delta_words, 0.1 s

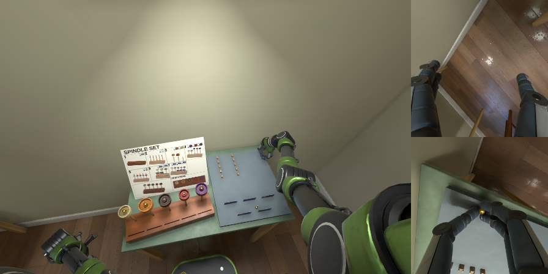R 375 881 607, 0 100 0, 62 0 -79, 0, tips 0 -9 145, 12 10 146, -12 7 146. L -595 975 122, -33 91 25, 67 42 -61, 126, tips 0 75 145, 12 -74 147, -12 -74 147. Base. Head -9 49. Camera 1716, 0 75 66, 100 0 0

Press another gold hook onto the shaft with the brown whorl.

R up 6 close 1t500503499i500497499m500498499 B500500500
